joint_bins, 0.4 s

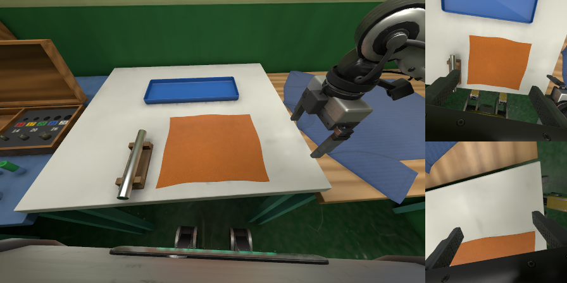R joints 84 60 -72 125 -85 102 -30, 352 -221 97, 0 0 -100, -100 -9 0, 110. L joints 128 4 -92 48 -60 115 -130, 464 39 362, 0 0 -100, 0 -100 0, 110. Torso joints 363. Base. Head 2 53. Camera 114 3 367, 60 2 -80, 4 -100 0

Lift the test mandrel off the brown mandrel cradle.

128 128 128 128 128 128 128 255 137 181 101 228 151 86 161 226 127 128 128 128 128 128
